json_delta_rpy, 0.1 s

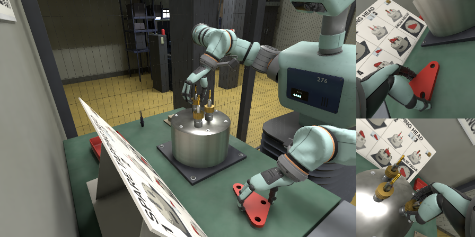R 518 -150 186, -1 1 -100, 99 -15 -2, 23, tips 13 21 104, 18 57 105, 3 58 104. L 527 160 16, -1 -3 -100, -94 34 0, 64, tips 14 -3 105, 18 -79 106, 3 -79 105. Base. Camera 848 386 429, -39 -81 -44, -89 45 -3

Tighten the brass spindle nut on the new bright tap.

{"right": {"rotation": {"roll": -0.2, "pitch": 0.2, "yaw": -13.0}, "grip": 0.11}, "left": {"grip": 0.60, "thumb": {"thumb_x": -1.1, "thumb_y": 0.1, "thumb_z": 0.1}}}
